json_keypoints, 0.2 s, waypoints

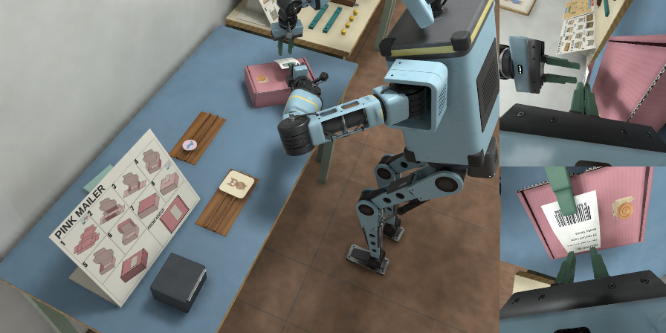R 581 -1 958, 4 -4 -100, 71 70 0, 28. L 523 56 945, 69 -71 -14, -10 9 -99, 0. Base. Camera -69 1337 2041, 33 -55 -77, -86 -52 0
{"right": {"points": [576.4, 3.8, 1077.9, 563.6, -17.8, 958.2, 597.9, 15.8, 958.0]}, "left": {"points": [439.5, 140.7, 961.5, 521.7, 56.7, 935.2, 523.7, 54.9, 955.2]}, "base": [0.0, 0.0, 0.000]}

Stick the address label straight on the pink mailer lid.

{"right": {"points": [576.0, 7.7, 1068.0, 563.3, -13.4, 948.1, 597.5, 20.3, 948.1]}, "left": {"points": [440.6, 146.0, 945.5, 523.1, 62.2, 919.3, 525.0, 60.3, 939.1]}, "base": [0.1, -0.3, 0.000]}
